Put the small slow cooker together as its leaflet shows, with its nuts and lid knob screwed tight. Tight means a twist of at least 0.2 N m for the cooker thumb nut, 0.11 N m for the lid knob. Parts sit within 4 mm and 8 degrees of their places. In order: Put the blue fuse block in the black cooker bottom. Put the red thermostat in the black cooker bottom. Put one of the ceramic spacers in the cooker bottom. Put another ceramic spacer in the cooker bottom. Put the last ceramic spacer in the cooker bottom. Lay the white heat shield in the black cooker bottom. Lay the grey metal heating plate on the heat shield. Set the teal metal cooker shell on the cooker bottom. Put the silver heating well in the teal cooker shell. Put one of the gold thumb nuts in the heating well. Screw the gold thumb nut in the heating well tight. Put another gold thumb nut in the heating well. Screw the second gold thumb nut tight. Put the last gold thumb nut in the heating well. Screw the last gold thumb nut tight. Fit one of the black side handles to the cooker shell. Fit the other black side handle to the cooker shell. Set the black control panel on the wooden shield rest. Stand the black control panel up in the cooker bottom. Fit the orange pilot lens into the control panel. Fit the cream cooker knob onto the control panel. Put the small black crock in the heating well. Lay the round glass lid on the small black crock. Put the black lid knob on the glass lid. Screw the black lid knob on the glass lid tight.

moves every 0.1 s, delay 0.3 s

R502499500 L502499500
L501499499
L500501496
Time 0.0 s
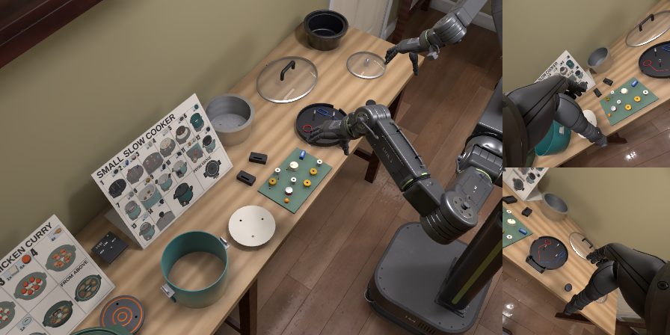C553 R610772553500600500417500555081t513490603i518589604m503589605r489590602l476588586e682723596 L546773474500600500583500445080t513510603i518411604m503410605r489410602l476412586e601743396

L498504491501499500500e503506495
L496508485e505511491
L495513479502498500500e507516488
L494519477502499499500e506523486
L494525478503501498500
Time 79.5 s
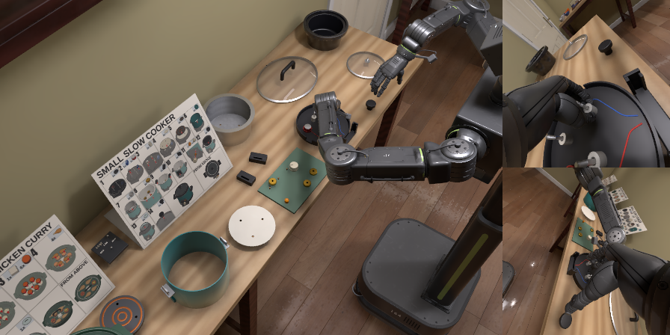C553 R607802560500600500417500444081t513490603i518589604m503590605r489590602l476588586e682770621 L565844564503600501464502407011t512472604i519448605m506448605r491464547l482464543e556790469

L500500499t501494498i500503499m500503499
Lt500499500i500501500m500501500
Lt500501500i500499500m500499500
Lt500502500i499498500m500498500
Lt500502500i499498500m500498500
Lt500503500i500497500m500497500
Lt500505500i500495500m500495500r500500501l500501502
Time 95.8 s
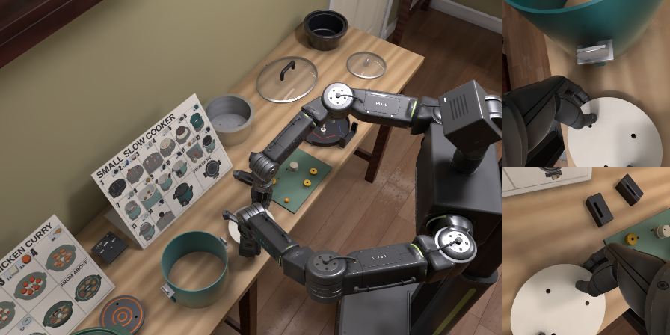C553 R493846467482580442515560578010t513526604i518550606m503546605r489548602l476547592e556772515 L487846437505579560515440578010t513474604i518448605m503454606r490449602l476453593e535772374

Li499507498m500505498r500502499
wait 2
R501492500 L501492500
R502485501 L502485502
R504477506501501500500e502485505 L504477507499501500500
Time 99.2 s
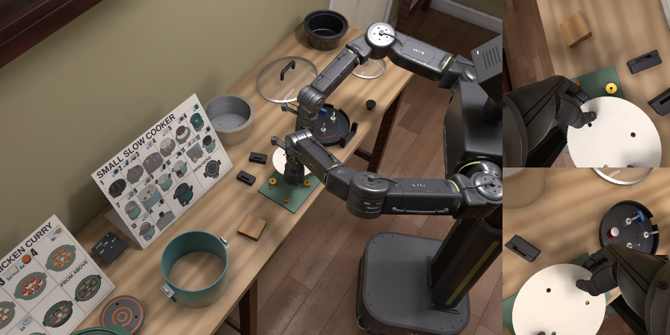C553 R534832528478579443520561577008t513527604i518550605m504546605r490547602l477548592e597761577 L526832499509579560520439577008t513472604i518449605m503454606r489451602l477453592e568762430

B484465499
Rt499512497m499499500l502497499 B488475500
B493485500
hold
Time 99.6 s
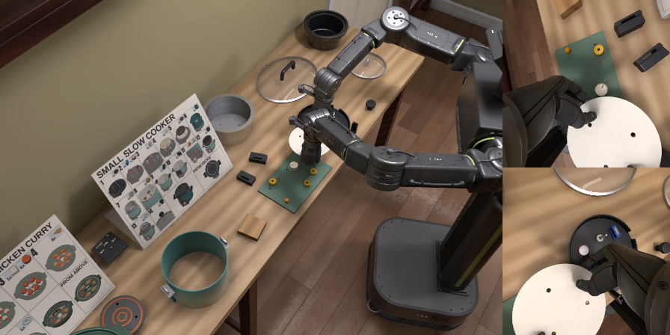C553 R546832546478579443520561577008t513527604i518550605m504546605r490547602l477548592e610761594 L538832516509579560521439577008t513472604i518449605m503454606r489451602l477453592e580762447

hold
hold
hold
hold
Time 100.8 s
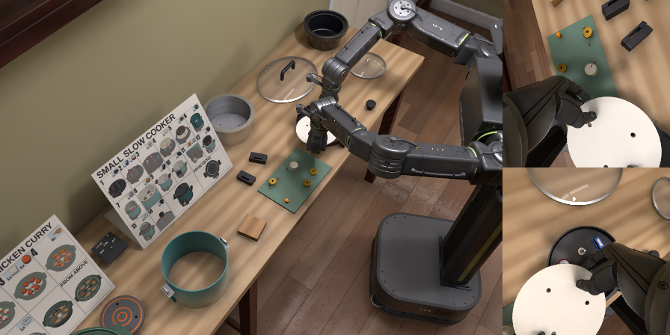C553 R553830558475579444523561576008t513527605i518551605m503546606r490547602l477547592e617760605 L543831528511579560523439576008t513472604i518449605m503454606r489451602l477453592e582762457

R518497534501504499500 L514498537500504500500e505503534
R515504528501504499500i499490497m501498499r500497498l501498499 L512505531500504501500
R510509518 L509510521
R506512509 L505513511
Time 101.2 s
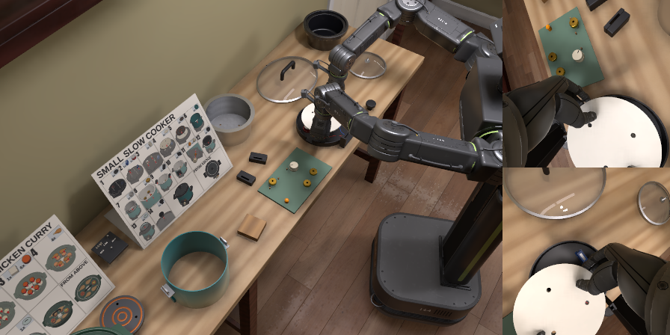C553 R559828571473579445527561574008t513527605i518551605m503546606r490547602l477547592e626759614 L548829543515579559527439575008t513472604i518449605m503454606r489451602l477453592e583760469

R503509503 L503510504
L502506501499500500500
hold
hold
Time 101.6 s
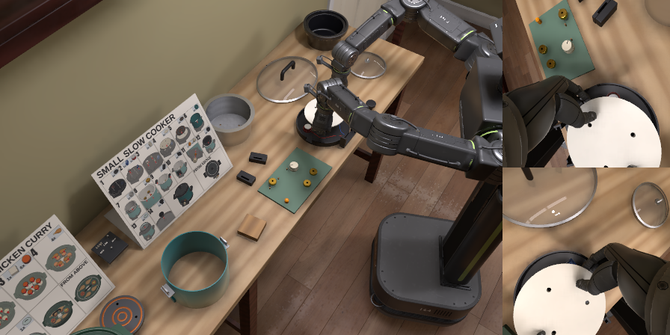C553 R561831575472579446529561574008t513528605i518551606m504546606r490547602l477547592e629760617 L550832547516579559529439574008t513472604i518448605m503454606r489451602l477453592e584762473

hold
hold
R500500498501500501500 L501501499499500501500
R500502497501500504500 L501501498499500505500
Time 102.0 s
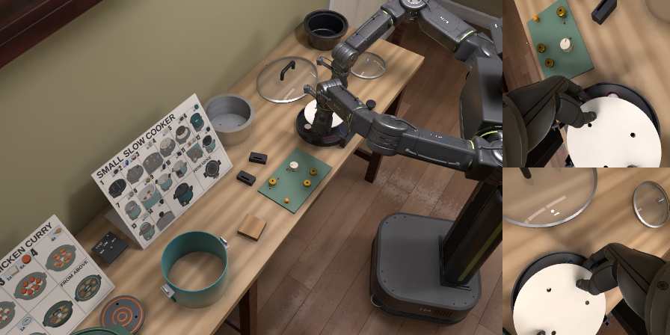C553 R561832575472579446529561574008t513528605i518551606m504546606r490547602l477547592e629760618 L550833547516579559529439574008t513472604i518448605m503454606r489451602l477453592e584762474

R500504496501500507500 L501501497499500508500
R500505496501500507500 L501503497500500508500i499509497m501507496
R501506497t499511496i499489496r500498499l501499500 L501505498
R500506498e496501497 L501506499
R500507498e495501496 L501507499
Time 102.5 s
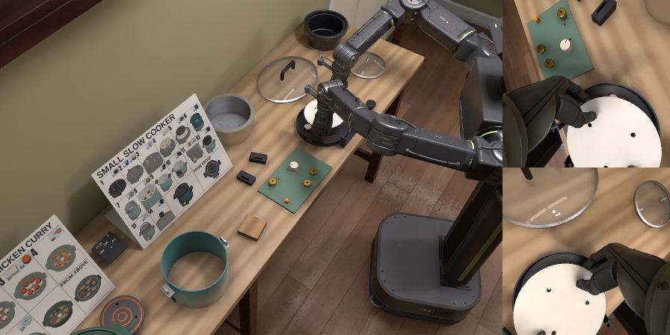C553 R561833575468578446526562574008t513528605i518551606m504546606r490547602l477547592e630761619 L550833547512580559532440574008t513472604i518448605m503454606r489451602l477453592e584761473

R500506498 L501507499
R501506498 L501507499
R501506498 L502507499
R501507498 L502508499
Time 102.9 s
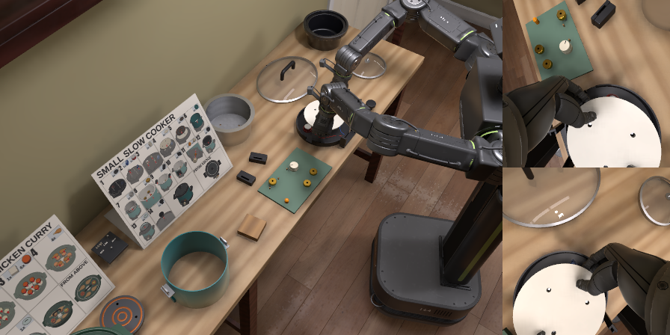C553 R561835575466577446524563574008t513527604i518550605m504546605r489547602l477548592e630761619 L549835546510580560533441573008t513472604i517449605m503454605r489451602l477453592e584762472

R500507498l502498499 L501508499
R500507498 L501508499
R500507498 L501508499
R501507498 L501507499
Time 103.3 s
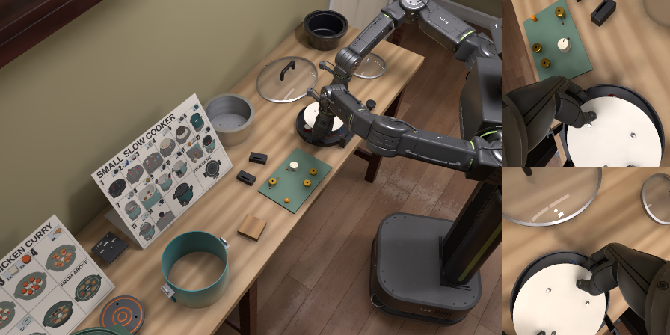C553 R561837575466577446524563574008t512527604i518550605m504546605r489547602l477548592e629762618 L550837546510580560534441573008t513472604i517449605m503454605r489451602l477453592e584763473

R501506498 L501507499
R501506498 L501507499
R500506498 L501508499
R500507498 L501508499
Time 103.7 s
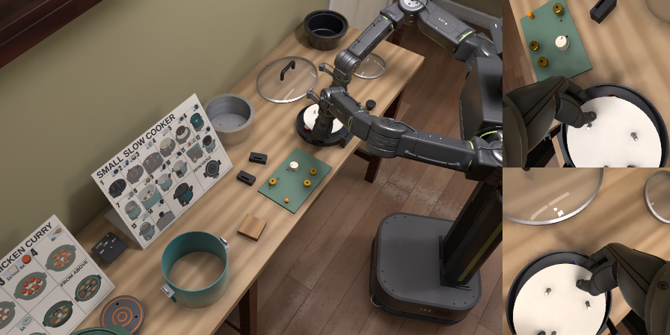C553 R561840575466577446524563574008t513527604i518550605m504546605r489547602l477548592e629764618 L549839546510580560534441573008t513472604i517449605m503454605r489451602l477453592e584765473

R501499498 L501498499500500500500
R500497498 L501496499499500500500
Ri499494498m499500500r500499500l501500500
hold
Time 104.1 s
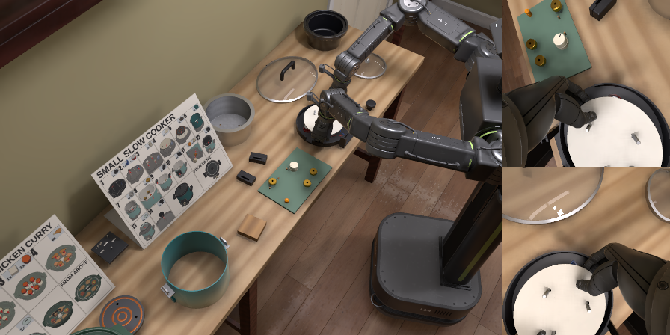C553 R561841575466577446524563574007t512526604i518547604m504545605r489547601l477547591e629764618 L550841546510579560534441573009t513472604i517448605m503454606r489451603l477453592e583766473

Ri499491497m500499500
hold
Rt500507498i500494498l501499500 Lt499493498i500506499m501504498r500501500l501501500
Rt500502500i500498500m500500499r500499500l500499500 L501500499498500501500t500498500i500501500m500501500r500501500l500501500
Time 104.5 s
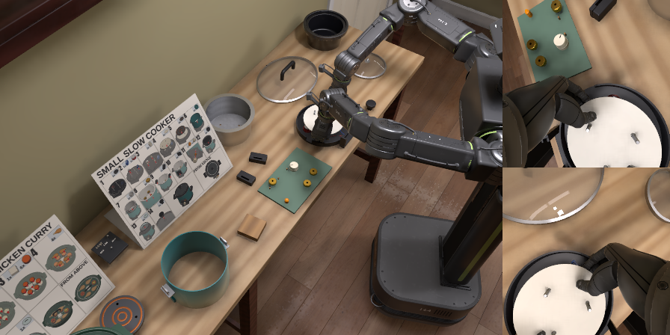C553 R561840575466577446524563574008t512527604i518550605m503546605r489547602l477548592e629764618 L549840546510579560533440573008t513472604i517449605m503454605r489451603l477454592e583765473

Rt500499500i500501500m499501500r500501500l500501500 Lt500501500i500499500m500499500r500499500l500499500
Rt500498500i500501500m499502500r500502500l500502500 Lt500502500i500499500m500499500r500498500l500498500
Rt500498500i500502500m500503500r500503500 Lt500502500i500499499m500498499r500498500l500498500
R501500498t500497500i500503500m500503500r500503500l500503500 Lt500503500i500498499m500498499r500497500l500498500
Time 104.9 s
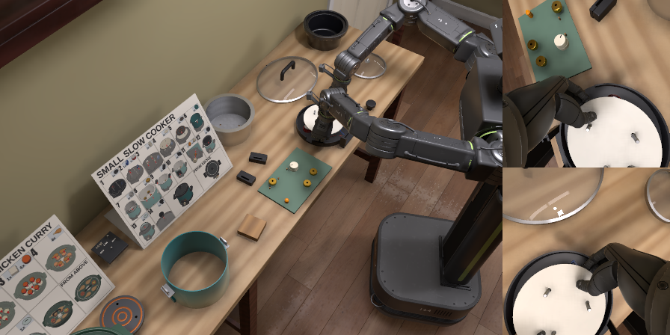C553 R561840575466577446524563574009t512526604i518550605m503546605r489548602l476548592e629764618 L549840546510580559534441574010t513473604i518447606m503453606r489451603l476453592e584765473

Rt500496500i500505500m500504500r500504500l501504500 Lt500505500i500497499m500497499r500497499l500498500
Rt500496500i500506500 Li500497500m500497500r500497499l500497500
R501500499t500498500 L501499498i500499500r500499500l501498500
Rt500501500i500506501 Lt500499500i500502500
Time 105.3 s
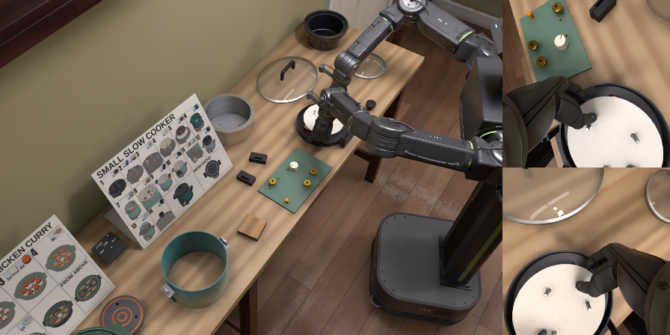C553 R561840575466577446524562574015t512523604i518551605m503550605r489551602l476552592e629764618 L550840547510580559534442574016t513476604i518445605m503450605r489447603l476450592e584765474

Rt500502500i500506501 Li500503500m500501500
R502499501i500507502 L500498497m500501500
R502498502 L500498496
R502498503 L499497495
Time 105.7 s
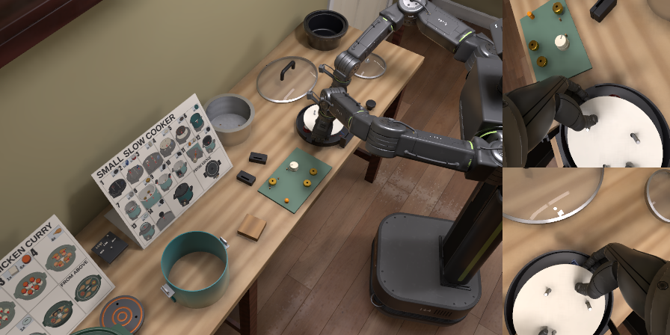C553 R561840574466577446524562575017t512522604i517553604m503552606r489553602l477554592e629764618 L550840546510581558534442574018t513477604i518445605m503448605r489446603l477448592e584765474

R502497503i500498500 L499497495
R502496503i500496499 L499497495
R502496503i500496499 L499497495
R502496504 L499497495
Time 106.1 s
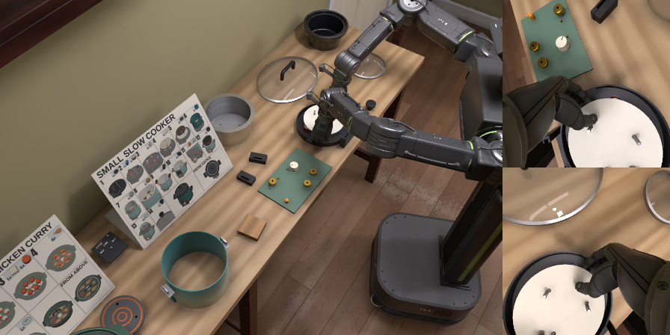C553 R561840576466577446524562574019t512523604i518559606m503552606r489553602l477554592e629764619 L549840545510581558534442574016t513477604i518446605m503449605r489446603l477448592e583765473

R502497504 L499497495
R503497504 L499497495
R503497503 L498496494
R503497503 L498496494
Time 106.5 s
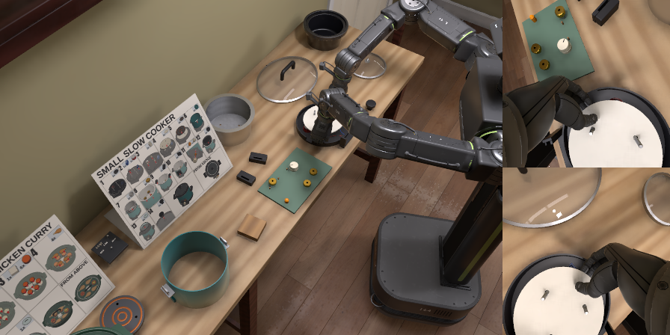C553 R561839577466577446524562574017t512523604i518555605m503552606r489553602l477554592e630764619 L549839544510581558534442574016t513477604i518446605m503449606r489446603l477448592e583764472

R502497503 L499497495m500498500r500498500l500499500
Rm500504500r500502500l500503500 Li500499500m500496500l500494500
hold
Rm501503500l500503500
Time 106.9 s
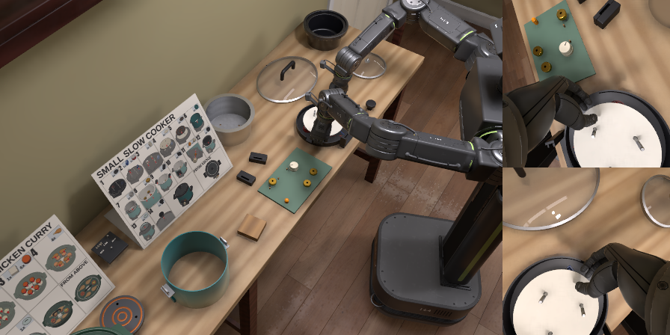C553 R562838578466577446524562574017t512523604i518555605m503552606r489553602l477554592e632763620 L548838543510581558534442574016t513477604i518446605m503449605r489446603l477448592e583764471

hold
L501499498
hold
Lr501500499
hold
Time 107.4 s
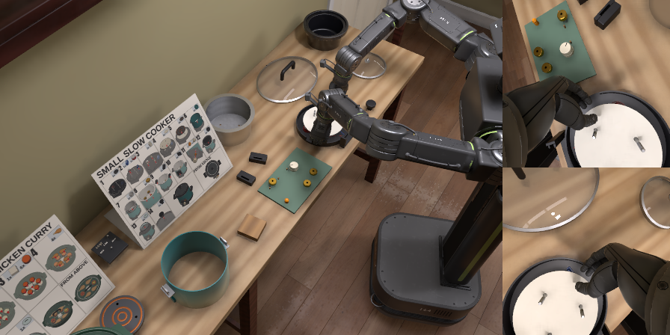C553 R562838579466577446524562574019t512523604i518555605m504555606r489555602l477557592e632763620 L548838542510581558534442574019t513477604i518445605m503445606r489444603l477442592e583764470

R501499498
R501499497
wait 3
R501496500 L499487496
R501493501 L497474491
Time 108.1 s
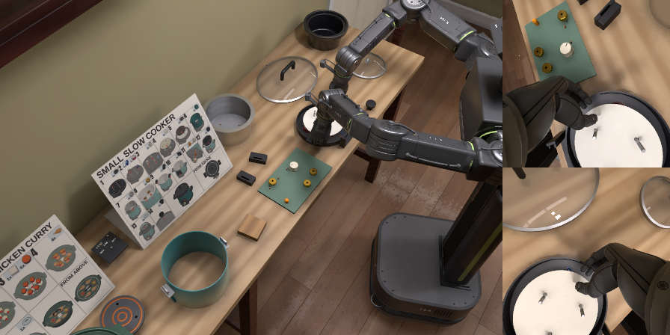C553 R562838578466577446524562575019t512523604i518555605m504555606r489555602l477557592e632763620 L548838542510581558534442574019t513477604i518445605m503445606r490444602l477442592e583764470

R502489502 L494461480
R502487502 L493455468e501473471
R503485502 L491456455
R502484502 L490461446
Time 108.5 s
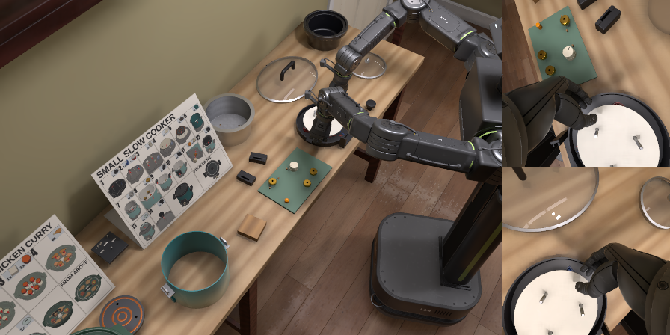C553 R562837579466577446524562575019t512523604i518555605m504555606r489555602l477557592e632763621 L547832540510581558534442574019t513477604i518445605m503445606r490444602l477442592e583761467

R502484502 L490466440i500500501
R502486502 L490469440e508484451
R502489502 L492474449e509484461
R502492502 L494479460e510482473
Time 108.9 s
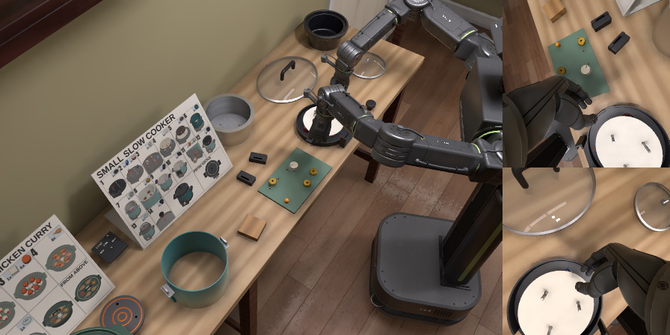C553 R563832580466577446524562575019t512523604i518555605m504555606r489555602l477557592e634761622 L543819525509581559534442574019t513477604i518445605m503445606r490444602l477442592e584752453

L497487475e507487486
R501497501
hold
hold
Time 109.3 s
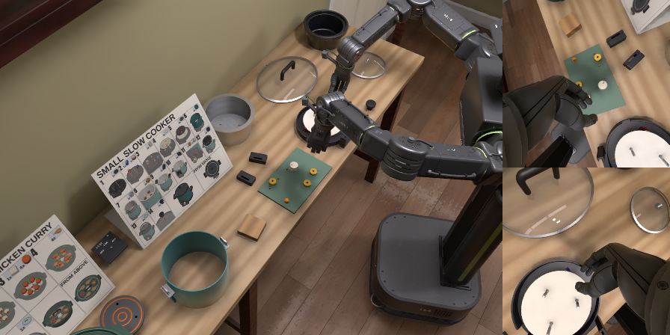C553 R563829581466577447524562575019t512523604i518555605m504555606r489555602l477557592e635760622 L541812511509580559534442574019t513477604i518445606m503445606r490444602l477442592e587747442

hold
L501499499
hold
B501503498
B502509496
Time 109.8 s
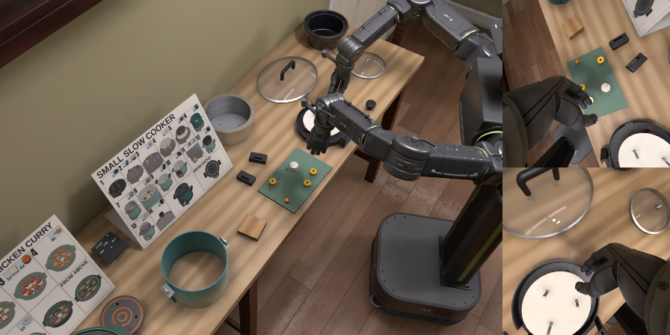C553 R563829581466577446524562575019t512523604i518555605m504555606r489555602l477557592e635760622 L541812510510581558534442574019t513477604i518445606m503445606r490444602l477442592e588746442

B503515492
B505521489
B507528486
B508534483
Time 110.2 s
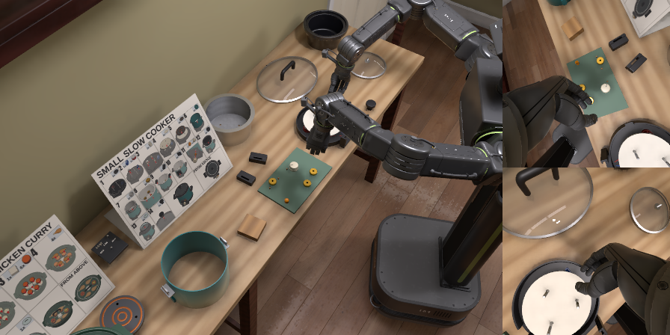C553 R562829580466577447525562574019t512523604i518555605m504555606r489555602l477557592e635760620 L540812510510581558535442574019t513477604i518445606m503445606r490444602l477442592e586746440

B509539479
B511544477
B512549474
B513553472
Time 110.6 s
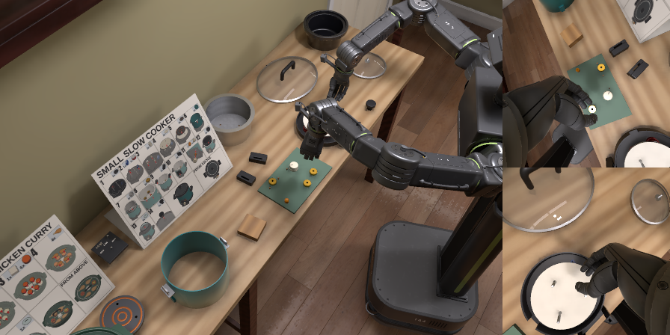C553 R560829573463577449529562573019t512523604i518555605m504555606r489555602l477557592e635760609 L534812504513581558538442572019t513477604i518445606m503445606r490444602l477442592e577746432

B514558470
B516562468
B517565466
B517567464
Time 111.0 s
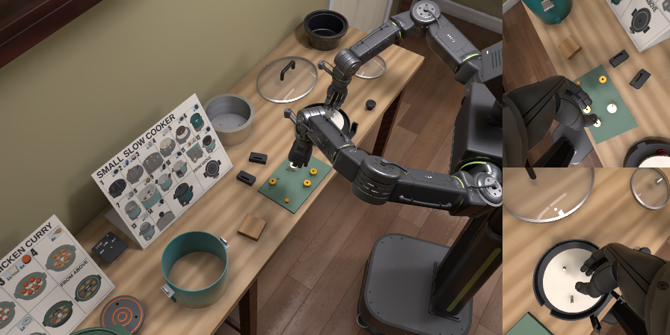C553 R556829562459577452534562570019t512523604i518555605m504555606r489555602l477557592e634760593 L525812496518581556544442569019t513477604i518445606m503445606r490444602l477442592e561746421

B518570463
B518572463
B519573462
R500499498 B519573461
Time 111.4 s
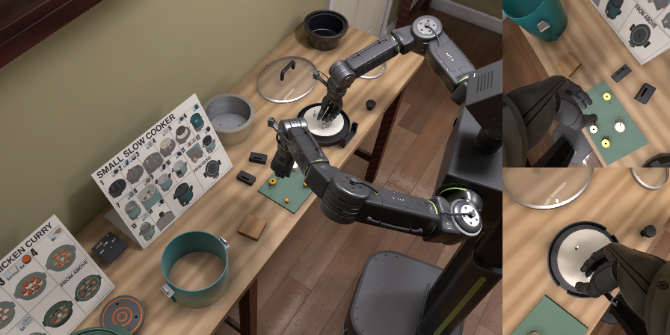C553 R550829549454577456542562566019t512523604i518555605m504555606r489555602l477557592e630760571 L511812486524581554551442564019t513477604i518445606m503445606r490444602l477442592e540746408

B519573461
B518573462
B518572463
B518570463
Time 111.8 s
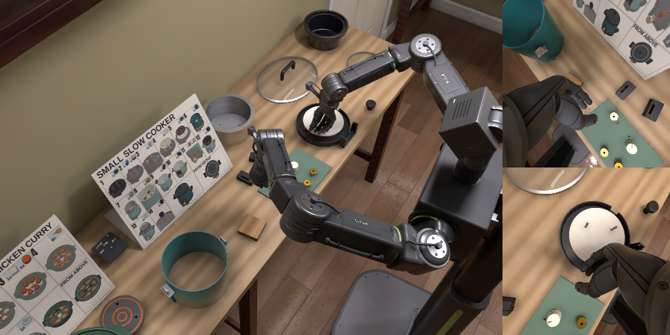C553 R541829536450577462549562561019t512523604i518555605m504555606r489555602l477557592e623760549 L496812477530581551558442558019t513477604i518445606m503445606r490444602l477442592e516746397

B518568464
B517565466
B516562468
B515559469
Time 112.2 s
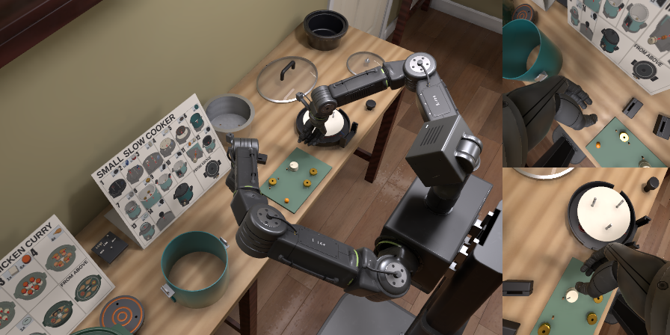C553 R532829523446577468555562556019t512523604i518555605m504555606r489555602l477557592e615760528 L480812470535581548564442551019t513477604i518445606m503445606r490444602l477442592e491746388

B513555471
B512550474
B511545477
B510540479
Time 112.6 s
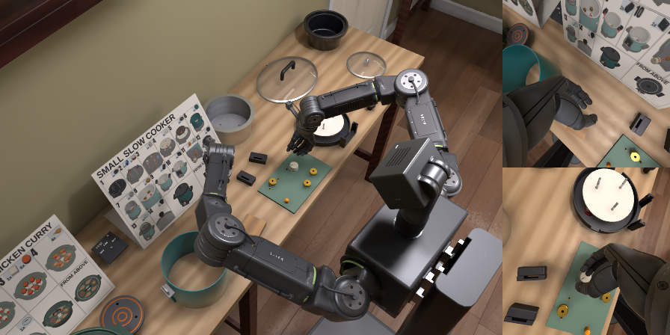C553 R522829514443578473560562550019t512523604i518555605m504555606r489555602l477557592e606760511 L466812466539581544568442545019t513477604i518445606m503445606r490444602l477442592e470746383

B508534482
B507528485
B505522488
B504517491
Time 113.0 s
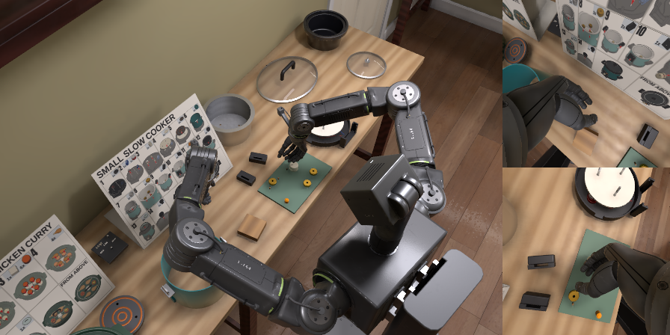C553 R515829508441578476563562546019t512523604i518555605m504555606r489555602l477557592e599760500 L456812464542580542571442540019t513477604i518445606m503445606r490444602l477442592e455746381

B502510495
B501505498
B498504498
B496508495
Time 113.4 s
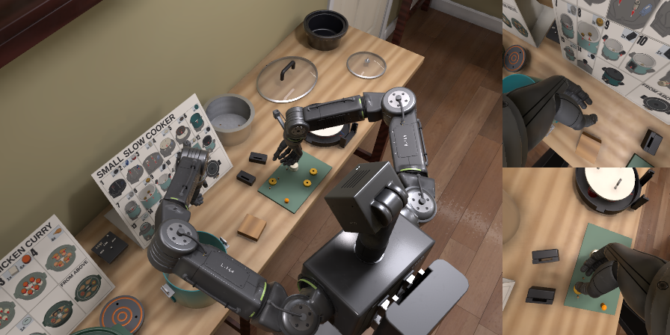C553 R513829506441578478565562545019t512523604i518555605m504555606r489555602l477557592e596760495 L452812463543580541572442539019t513477604i518445606m503445606r490444602l477442592e448746380

B493514492
B491520489
B488526485
B485532482
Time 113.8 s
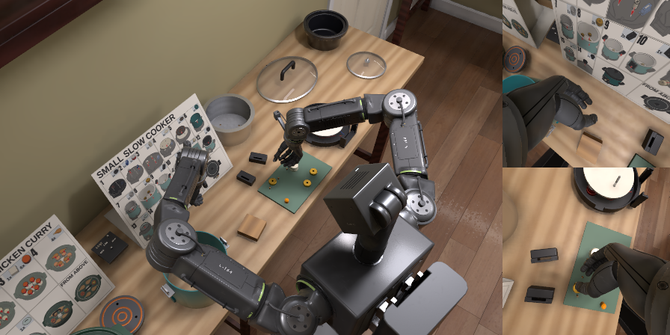C553 R514829504440577478565562544019t512523604i518555605m504555606r489555602l477557592e596760492 L453812462543581540573442538019t513477604i518445606m503445606r490444602l477442592e447746378

B483538479
B481542476
B479547473
B477551471
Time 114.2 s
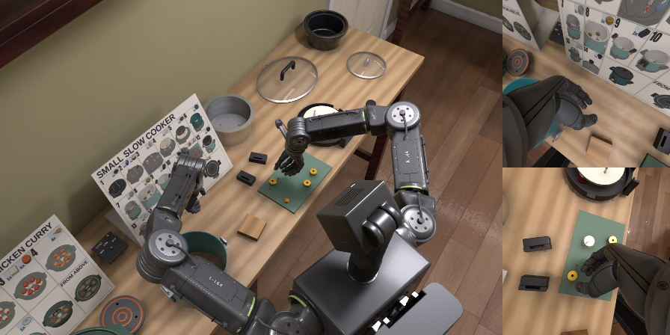C553 R514829493439577482567562540019t512523604i518555605m504555606r489555602l477557592e596760477 L451812454546581538574442534019t513477604i518445606m503445606r490444602l477442592e442746371

B476555469
B475558467
B473562465
B472564464
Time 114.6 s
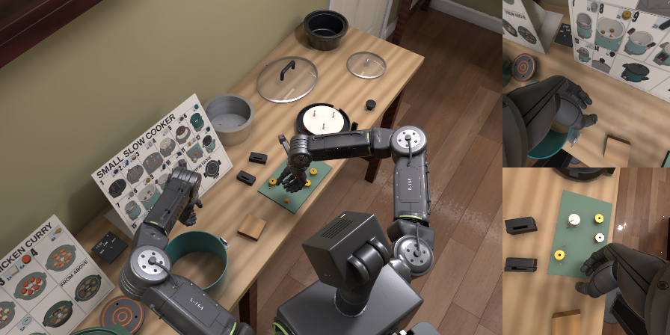C553 R515829476438577487570562535019t512523604i518555605m504555606r489555602l477557592e595760453 L449812443549581534577442528019t513477604i518445606m503445606r490444602l477442592e432746361

B471566463
B470568462
B470569461
B470569461
